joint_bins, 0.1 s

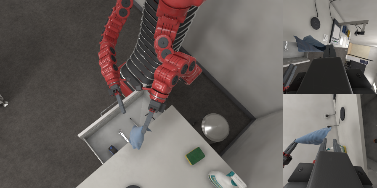R joints -52 8 15 21 70 -10 66, 547 346 362, 36 93 -9, -25 0 -97, 22. L joints 35 21 31 31 77 -36 119, 571 503 574, 72 37 -59, 53 27 80, 2. Torso joints 727. Camera 739 561 1395, -29 -21 -93, -75 66 9

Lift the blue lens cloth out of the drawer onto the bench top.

127 128 128 128 129 129 113 69 126 128 129 129 125 128 133 0 128
